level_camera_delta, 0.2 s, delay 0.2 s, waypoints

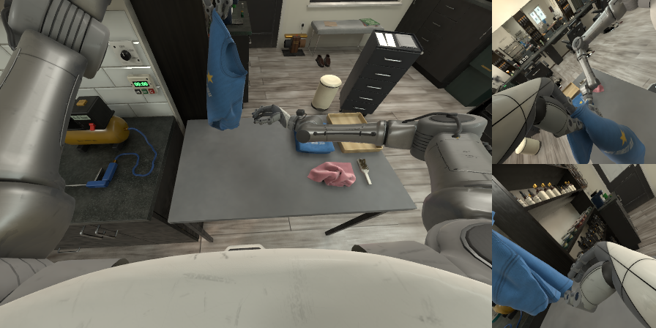R 45 499 558, -97 23 -10, -10 0 99, 24, tips 16 32 133, 25 71 135, 6 73 135, -12 74 131. L -80 159 570, 0 100 0, -98 0 21, 0, tips 17 -44 135, 24 -56 136, 8 -55 136, -11 -52 132. Base. Camera 681, 0 84 54, 100 0 0

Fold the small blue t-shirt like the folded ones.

R471521499499505513505t499496501i500502500m500500500r500500500 L499500500500499500500t503474490i498516494m498508496r500499500 B500501500
